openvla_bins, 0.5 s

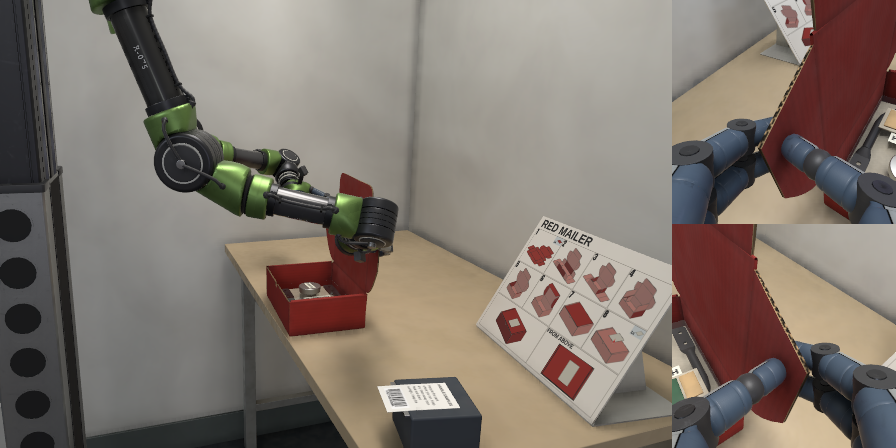R 87 53 1246, 36 20 91, 93 -15 -34, 0, tips 0 -7 144, 12 8 147, -12 8 146. L -23 -31 1580, 77 52 -36, -60 41 -69, 0, tips 0 7 144, 12 -9 146, -12 -8 146. Base. Camera 553, 2 -97 -24

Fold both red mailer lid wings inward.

123 128 127 128 164 129 0 128 128 128 128 128 128 128 128 128 124 129 125 133 96 114 0 128 128 128 128 128 128 128 128 128 128 128 128
